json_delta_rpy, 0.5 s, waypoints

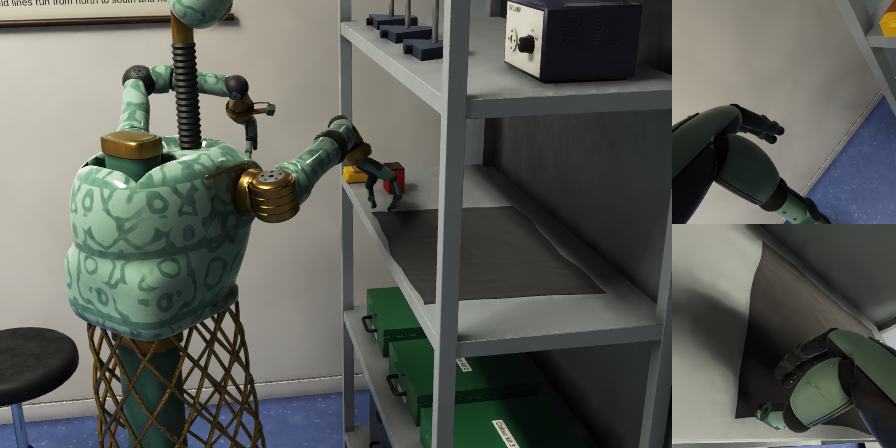R 520 -128 28, 0 0 -100, 25 -97 0, 28, tips 13 19 105, 18 60 105, 3 60 106. L 459 212 117, 0 0 -100, -82 -57 0, 81, tips 13 10 103, 18 -89 104, 3 -89 105. Camera -1054 -1148 665, 76 55 -34, 59 -81 -1

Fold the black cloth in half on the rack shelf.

{"right": {"position": {"x": 3.8, "y": 1.5, "z": -16.2}, "rotation": {"roll": 0.0, "pitch": -0.2, "yaw": 0.0}, "grip": 0.22, "thumb": {"thumb_x": 0.0, "thumb_y": 6.5, "thumb_z": -1.0}, "index": {"index_x": 0.0, "index_y": -3.6, "index_z": -0.5}, "middle": {"middle_x": 0.0, "middle_y": -3.7, "middle_z": -0.6}}, "left": {"position": {"x": -0.2, "y": -0.2, "z": 0.1}}}
